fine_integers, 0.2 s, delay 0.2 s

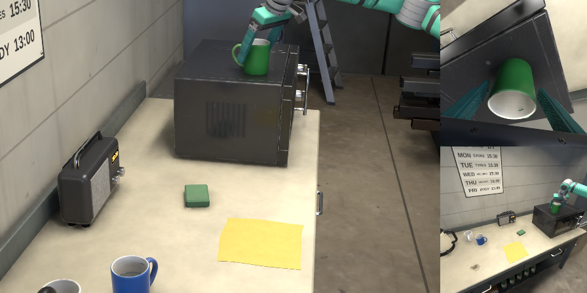R 812 -276 325, 36 -26 -90, 57 82 -1, 102. Camera 633 1538 852, 14 -90 -42, -99 -16 2
81216,-27579,32499,8111,25779,-1961,10233

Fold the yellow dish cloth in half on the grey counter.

80697,-25906,39628,8101,25777,-1962,10233
